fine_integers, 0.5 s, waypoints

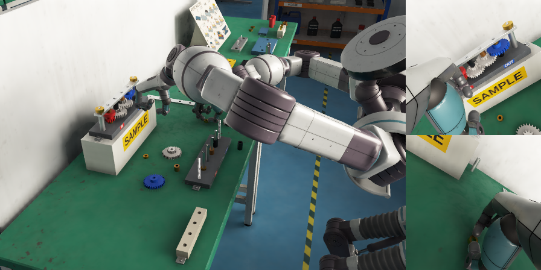R 766 -161 9, 6 -1 -100, 100 -7 7, 3, tips 24 40 133, 27 73 136, 9 54 85. L 847 163 205, 7 0 -100, -100 -5 -7, 16, tips 25 -32 134, 25 -84 135, 8 -55 93. Base. Camera 265 1194 877, 30 -78 -55, -93 -36 0
76560,-16097,886,22592,21105,661,303,2439,3986,13327,2675,7284,13551,871,5375,8549,84695,16338,20491,-22402,21295,-740,1623,2464,-3247,13366,2550,-8371,13504,835,-5450,9287,0,0,0

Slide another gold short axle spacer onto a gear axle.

76563,-16090,2529,22594,21100,654,0,2630,5630,12559,2985,5707,12675,872,5394,7956,84680,16343,20481,-22402,21295,-742,1649,2457,-3221,13333,2574,-8412,13518,836,-5468,9256,-1,14,2
